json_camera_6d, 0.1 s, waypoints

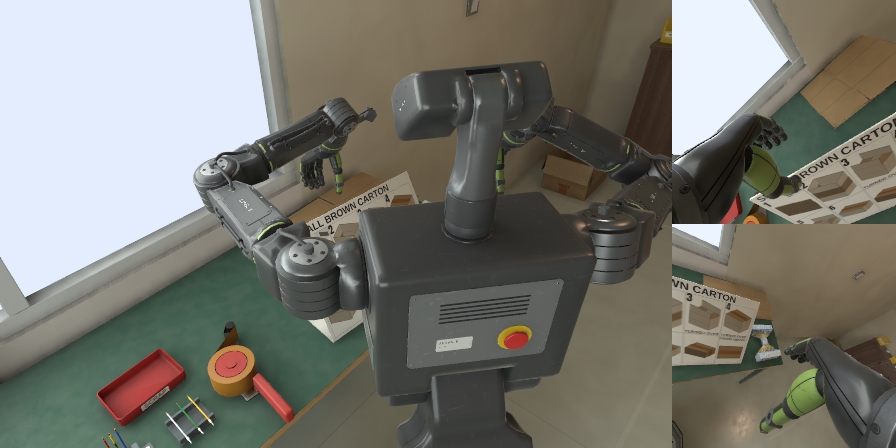R 347 -107 1068, 6 81 58, -10 -57 81, 96, tips 15 -12 123, 21 106 124, 4 106 125, -13 107 122, -28 104 102. L -17 -96 1193, 14 86 48, 63 30 -72, 57, tips 15 -11 124, 21 -83 125, 4 -83 125, -13 -83 121, -28 -86 110. Base. Camera 942, -6 -81 -58
{"right": {"position": [0.347, -0.107, 1.068], "rotation": [-0.993, 0.106, -0.044, -0.097, -0.575, 0.813], "gripper": 0.096, "thumb": [0.015, -0.012, 0.123], "index": [0.021, 0.106, 0.124], "middle": [0.004, 0.106, 0.125], "ring": [-0.013, 0.107, 0.122], "little": [-0.028, 0.104, 0.102]}, "left": {"position": [-0.017, -0.096, 1.193], "rotation": [0.761, -0.409, 0.503, 0.632, 0.295, -0.716], "gripper": 0.057, "thumb": [0.015, -0.011, 0.124], "index": [0.021, -0.083, 0.125], "middle": [0.004, -0.083, 0.125], "ring": [-0.013, -0.083, 0.121], "little": [-0.028, -0.086, 0.110]}, "base": [0.000, 0.000, 0.000]}

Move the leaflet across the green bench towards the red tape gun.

{"right": {"position": [0.346, -0.107, 1.067], "rotation": [-0.993, 0.106, -0.044, -0.098, -0.575, 0.812], "gripper": 0.096, "thumb": [0.015, -0.012, 0.123], "index": [0.021, 0.106, 0.124], "middle": [0.004, 0.106, 0.125], "ring": [-0.013, 0.107, 0.122], "little": [-0.028, 0.104, 0.102]}, "left": {"position": [0.022, -0.107, 1.204], "rotation": [0.755, -0.426, 0.498, 0.635, 0.289, -0.716], "gripper": 0.058, "thumb": [0.015, -0.010, 0.124], "index": [0.021, -0.083, 0.125], "middle": [0.004, -0.083, 0.125], "ring": [-0.013, -0.084, 0.122], "little": [-0.028, -0.086, 0.110]}, "base": [0.000, 0.000, 0.000]}
